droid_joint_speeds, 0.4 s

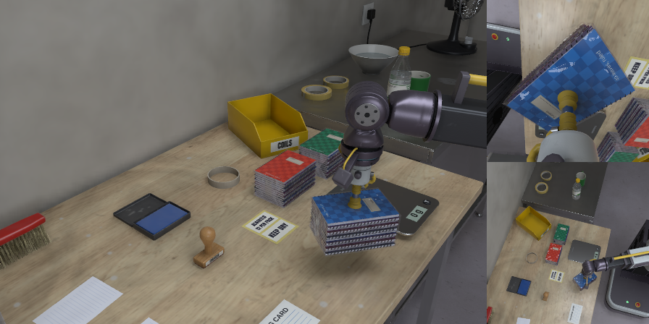R joints 61 96 15 88 0 -96 -85, 333 -507 142, 0 0 -100, 41 -91 0, 0. Torso joints 655. Camera 997 -193 636, -66 -57 -49, -65 76 -2

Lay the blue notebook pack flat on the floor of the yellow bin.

[0.03, 0.08, 0.007, 0.006, 0.00, -0.08, -0.03, 1.00, 0.000]
